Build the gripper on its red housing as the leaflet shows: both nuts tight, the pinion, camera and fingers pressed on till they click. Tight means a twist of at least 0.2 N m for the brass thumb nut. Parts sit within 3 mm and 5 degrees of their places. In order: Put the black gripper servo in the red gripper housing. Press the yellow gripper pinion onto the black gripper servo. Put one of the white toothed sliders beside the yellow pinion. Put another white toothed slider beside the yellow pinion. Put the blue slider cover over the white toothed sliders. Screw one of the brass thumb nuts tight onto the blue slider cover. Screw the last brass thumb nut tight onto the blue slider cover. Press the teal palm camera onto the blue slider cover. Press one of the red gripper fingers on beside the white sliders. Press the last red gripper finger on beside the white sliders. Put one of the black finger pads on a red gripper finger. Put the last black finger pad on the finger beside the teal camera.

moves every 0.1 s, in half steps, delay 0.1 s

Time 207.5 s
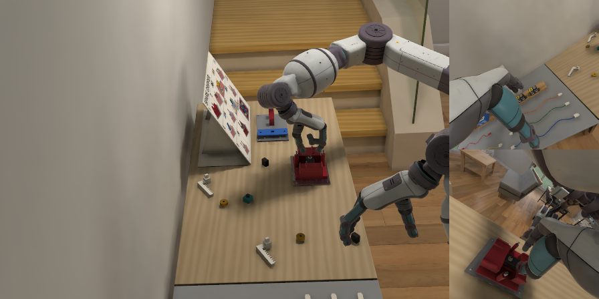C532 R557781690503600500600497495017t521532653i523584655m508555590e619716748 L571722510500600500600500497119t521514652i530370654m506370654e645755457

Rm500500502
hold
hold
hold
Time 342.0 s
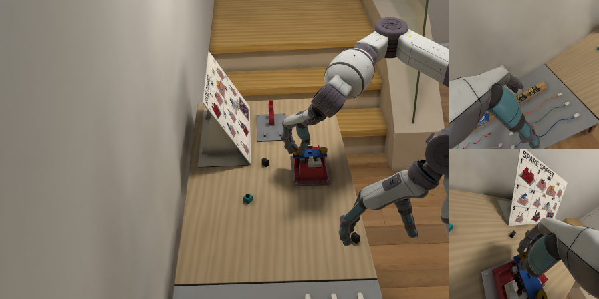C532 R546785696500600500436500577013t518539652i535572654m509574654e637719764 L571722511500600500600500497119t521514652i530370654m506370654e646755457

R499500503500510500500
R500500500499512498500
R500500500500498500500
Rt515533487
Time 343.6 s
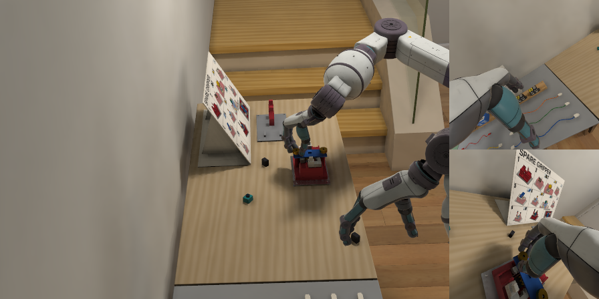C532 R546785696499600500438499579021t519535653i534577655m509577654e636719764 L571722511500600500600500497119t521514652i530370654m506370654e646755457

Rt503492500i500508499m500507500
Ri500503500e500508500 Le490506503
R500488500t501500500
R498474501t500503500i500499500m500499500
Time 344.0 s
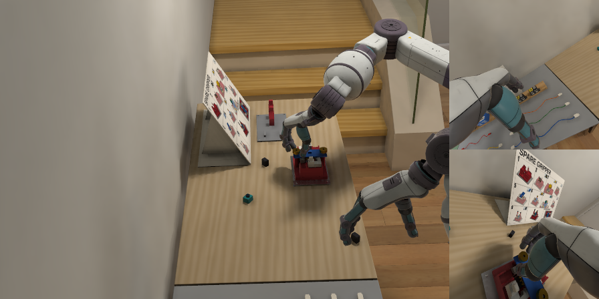C532 R546786696499600500438500579038t522527653i533586654m509585654e636720764 L571722511500600500600500497119t521514652i530370654m506370654e646755457

R498464501t500507499i500498499m500498499
R502466499t500516497i500493498m500493498
R502476499t499500500i501500500m500500501
Rt500501500i500499500m500499500
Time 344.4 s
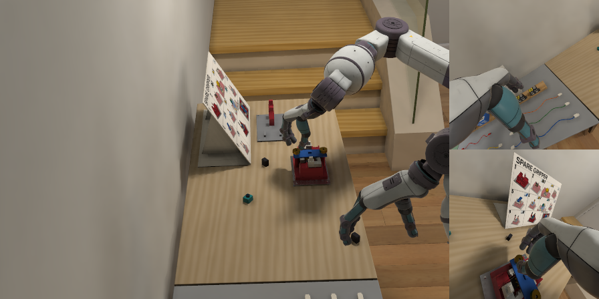C532 R546778696499600500438499579023t522538651i533581653m509581653e636718764 L571722511500600500600500497119t521514652i530370654m506370654e645755457

Rt499493502i500504501m500504501
Ri500502501
R500500500t500497501
Rt500496501i500505502m500498499
Rt500485503i497518503m499484487
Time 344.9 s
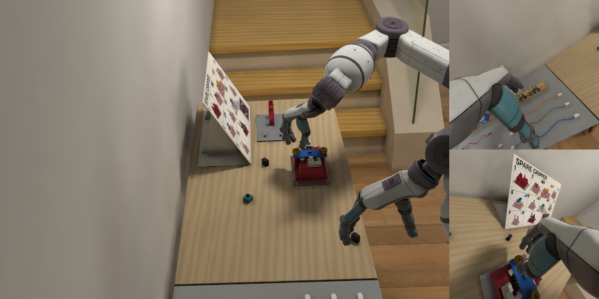C532 R546778696499600500438499579033t521532653i534585655m509585654e636718764 L571722511500600500600500497119t521514652i530370654m506370654e645755457

Rt500469502i496532502m498471465
Rt500464499i493536497m499474450
Rt501469496i491526495m500490458
Rm501498479
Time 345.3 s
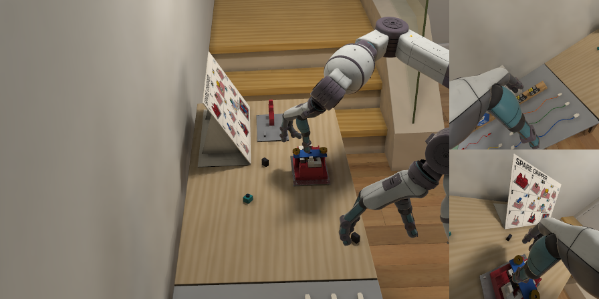C532 R546778696499600500438499579063t521503656i529617657m507556619e636718764 L571722511500600500600500497119t521514652i530370654m506370654e645755457

Ri495507497m501498492
Rm501499494
hold
R494500497t500508502i500497501
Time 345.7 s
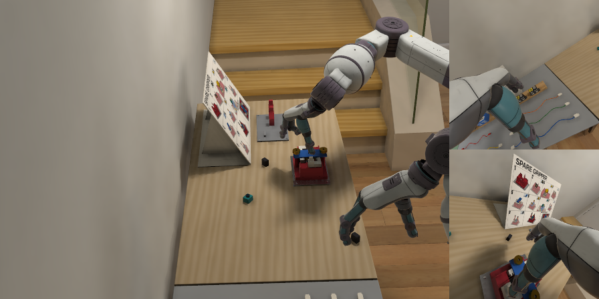C532 R546778696499600500438499579083t522486652i522626654m508554596e636718764 L571722511500600500600500497119t521514652i530370654m506370654e645755457

R484500488500498500500t500512501i500494500
R468502472500496500500t500514501i500492500e471492477
R451502456500492500500t500512500i500491500e456486463
R435504445500490500500t499510500i499491500
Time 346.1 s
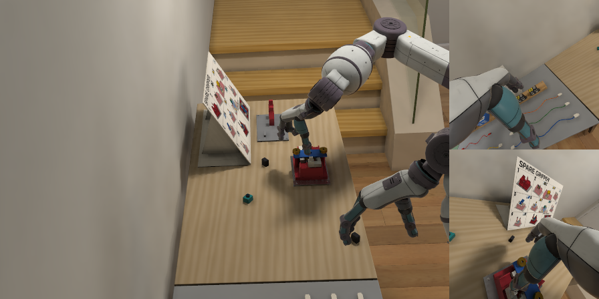C532 R542778693499600500437500578068t522498653i522618655m509555593e633717761 L571721511500600500600500497119t521514652i530370654m506370654e645755457

R426506436500490500500t499510500i499490500
R418510431500488500500t500511500i500489500
R417516429501488502500t500511500i500489500e437498432
R418526431499488503500t500510500i500489500
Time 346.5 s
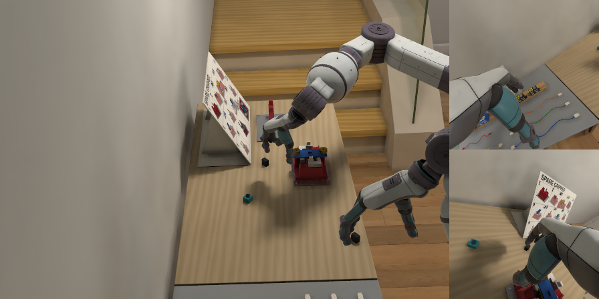C532 R527780680501600500431500572050t521510653i521606655m509555593e619717749 L571722511500600500600500497119t521514652i530370654m506370654e645755457

R422536434499488503500t500509500i501489500
R428544440499488503500t500509500i501489500
R439546447499490503500t500509500i501495500e460520444
R452538458499492503500t500502500i500495500
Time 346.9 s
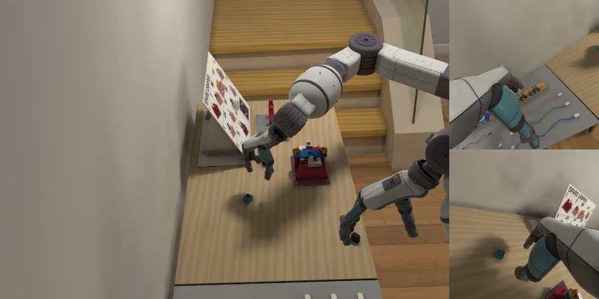C532 R510787665501600500425501566031t521522653i522593655m509555593e606720733 L571722510500600500600500497119t521514652i530370654m506370654e645756457

R468524472t500503500i500497500
R483516486499498503500i500496499
Rt501514497i502486497m500500498
R498502501t500502500i500499500m500500501
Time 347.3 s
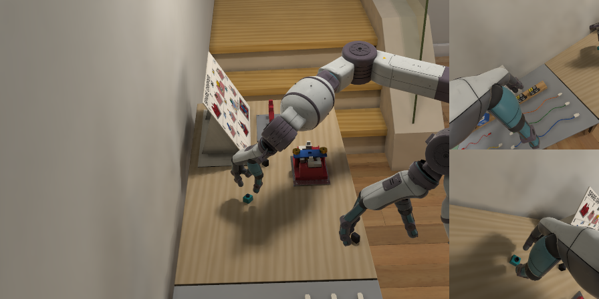C532 R502793658501600500422500563024t521527653i522588655m509555593e601723726 L571722510500600500600500497119t521514652i530370654m506370654e646755457

Rt500506499i500495500m500500499
Rt499495501i499507501m500500501
R498504501
R498514501
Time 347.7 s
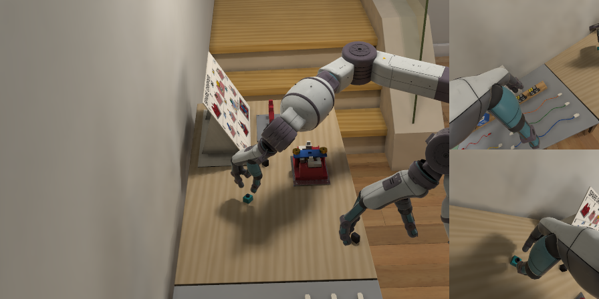C532 R502793658500600500422500563015t522533653i523582654m509555592e601723726 L571722511500600500600500497119t521514652i530370654m506370654e646755457

R498526501
R499536498500498500500
R499536498
R500530500
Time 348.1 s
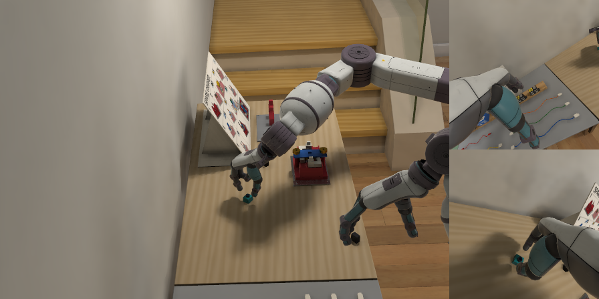C532 R501798658500600500422500562021t521530653i522587654m509555592e601726725 L571722511500600500600500497119t521514652i530370654m506370654e646755457

R500520500t500504500i500498500
R502516499t500505500i500497500e499500498
R500510500t500505500
R500502500t500504500i500497500
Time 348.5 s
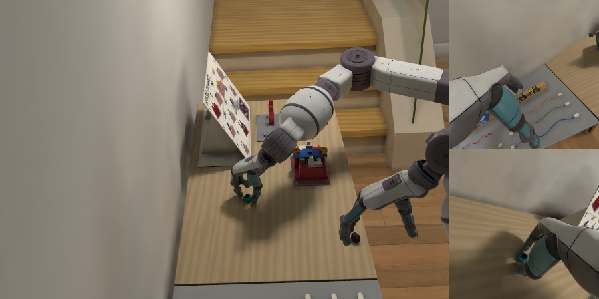C532 R501804658500600500422500562017t521532653i522586654m509555592e600728725 L571722511500600500600500497119t521514652i530370654m506370654e646755457

Rt500504500i500497500
hold
Rt500503500i500497500
Rt500503500i500497500
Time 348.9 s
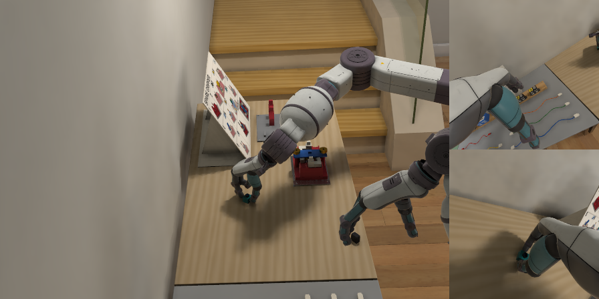C532 R501804658500600500422500562011t521537653i523582654m509555592e600728725 L571722511500600500600500497119t521514652i530370654m506370654e646755457

Rt500503500i500497500
Rt500504500i500497500
Rt500502499
Rt501511497i502489497m500500497
Rt502519494i503481494m500499496
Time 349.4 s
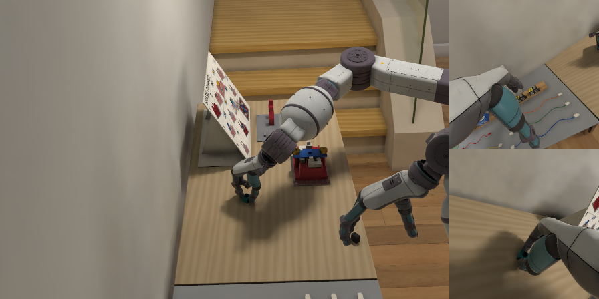C532 R501804658500600500422500562007t521540653i523580655m509555592e600728725 L571722511500600500600500497119t521514652i530370654m506370654e646755457

Rt502521493i503479493
Rt502522493i503479493m500500496
Rm500500496
Rt503521493m500500496
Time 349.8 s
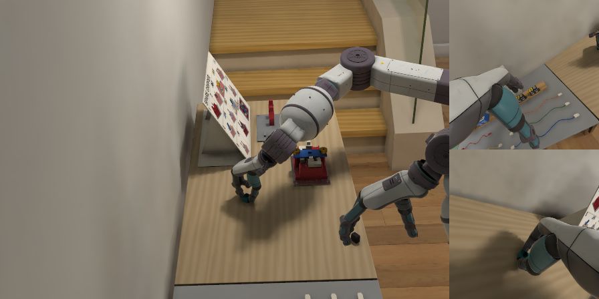C532 R501804658500600500422500562004t521542653i523578654m509554588e600728725 L571722511500600500600500497119t521514652i530370654m506370654e646755457

Rm500500496
hold
Rm500500496
R500496500
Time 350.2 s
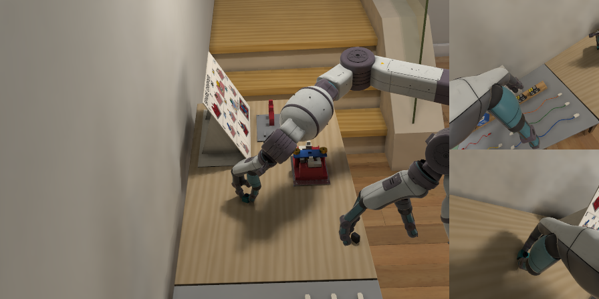C532 R501804658500600500422500562004t521542653i523578654m509554583e600728725 L571722511500600500600500497119t521514652i530370654m506370654e646755457

R500490500m500501497
R505478502500504500500
R513460507500508500500
R524440514500516500500
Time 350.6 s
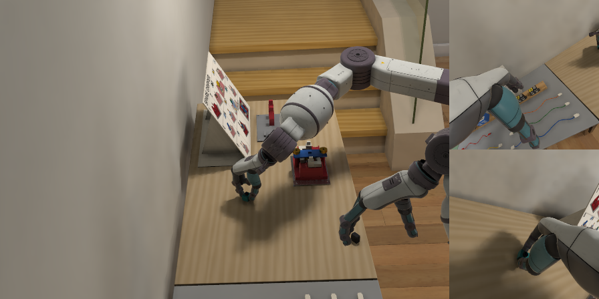C532 R502802658500600500422500563004t521542653i523578654m509555580e601727725 L571722511500600500600500497119t521514652i530370654m506370654e646755457

R533426523500524500500e510460510
R544422530502532499500e514454513
R552420535502536499500e515460515
R562430541501538497500e518468524
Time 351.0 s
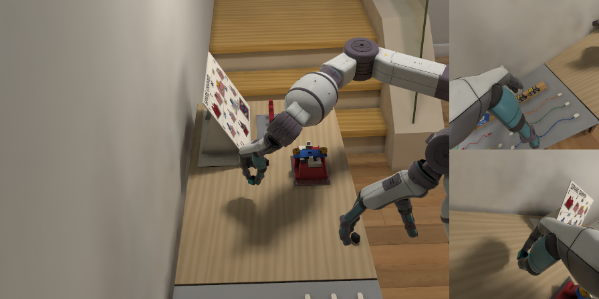C532 R509787663499600500434499575005t521542653i523578654m509555579e604719729 L571722511500600500600500497119t521514652i530370654m506370654e646755457

R571446545501540497500e524466528 Le503498498
R579466552501540497500e532448528
R586484555501540497500e539434529
R589494558501540497500e542448534
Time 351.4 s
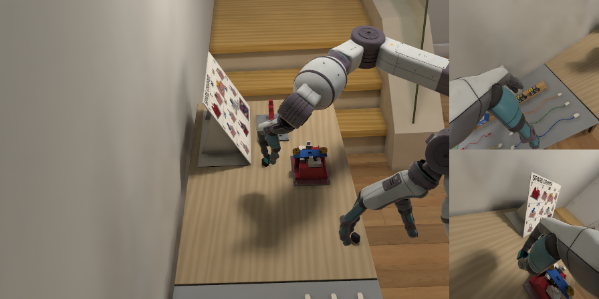C532 R524775673498600500459500591005t521542653i523578654m509555579e610711736 L571722511500600500600500497119t521514652i530370654m506370654e646755457

R595504559503540496500e543460536
R591514561502540495500e540482539
R585522558500540496500e538502543
R572528551501534497500e530514538
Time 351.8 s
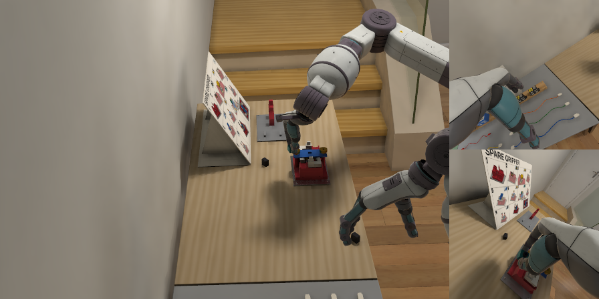C532 R544775685498600500487500599005t521542653i523578654m509555579e620703745 L571722510500600500600500497119t521514652i530370654m506370654e646755457

R556528540501526497500t504521493m500501499e523516529
R537524525501516497500
R519518510501508497500
R506510503501504497500
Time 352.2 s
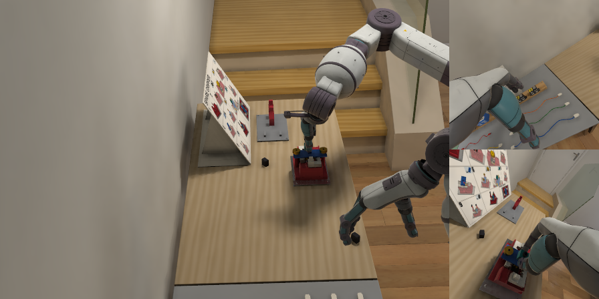C532 R557781694498600500507500600005t521542653i523578654m509556579e626706752 L571722511500600500600500497119t521514652i530370654m506370654e646755457

hold
hold
hold
R500502500501500497500
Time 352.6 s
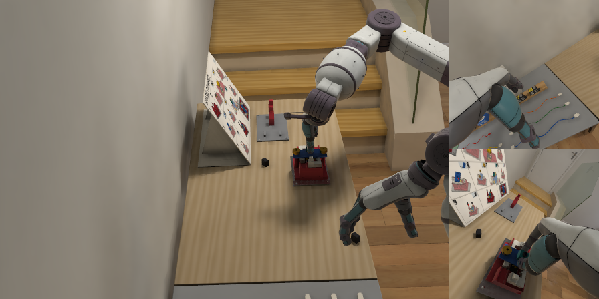C532 R557782695499600501509499600005t521542653i523578654m509556578e626706752 L571722511500600500600500497119t521514652i530370654m506370654e646755457

R500504500
R500508500
R500510500
R501510502
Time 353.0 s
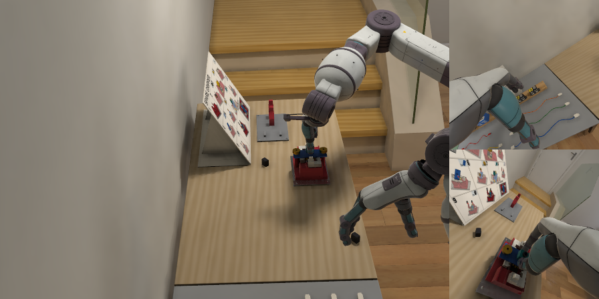C532 R558783695501600501509499600005t521542653i523578654m509556578e625707752 L571722511500600500600500497119t521514652i530370654m506370654e646755457

R500510500
R500512500
R500512500
R499510498
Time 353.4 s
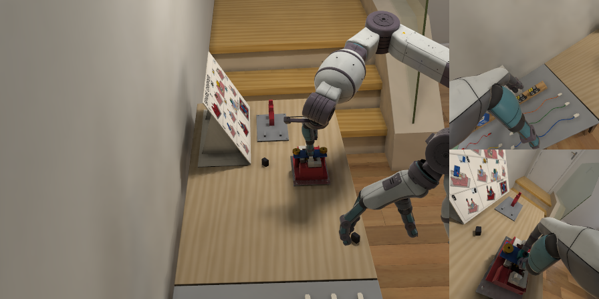C532 R558785695501600501509499600005t521542653i523579654m509556578e625708752 L571722511500600500600500497119t521514652i530370654m506370654e646755457

R499512498
R499516498
R498502501
R500500500
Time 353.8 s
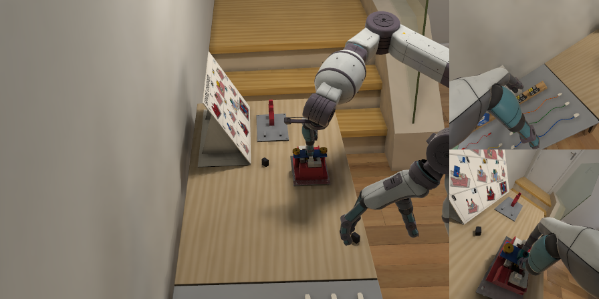C532 R558786695500600502509498600005t522542653i523579654m509556578e625708752 L571721510500600500600500497119t521514652i530370654m506370654e646755457

R499502498
hold
hold
hold
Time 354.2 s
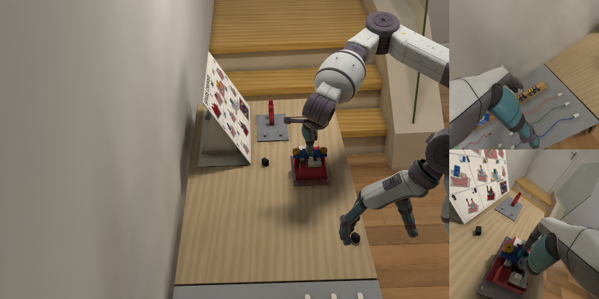C532 R558786695500600501509499600005t521542653i523579654m509556578e625709752 L571722511500600500600500497119t521514652i530370654m506370654e646755457

R499500498e501490497
R499498498e502480495
Re500488496
hold
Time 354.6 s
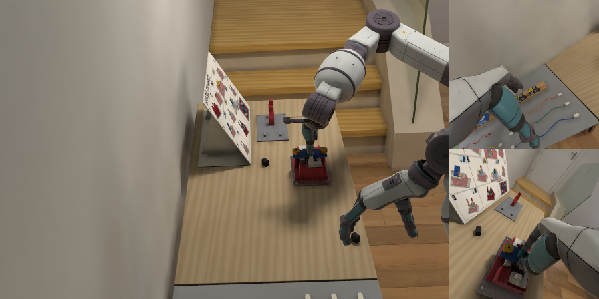C532 R558785695501600501509499600005t521542653i523579654m509556578e625707751 L571722511500600500600500497119t521514652i530370654m506370654e646755457

R499498498
hold
Rt502516495i503484495
Rt501505499i501494499
R501500497t500499500i500501500
hold
Rt500499500
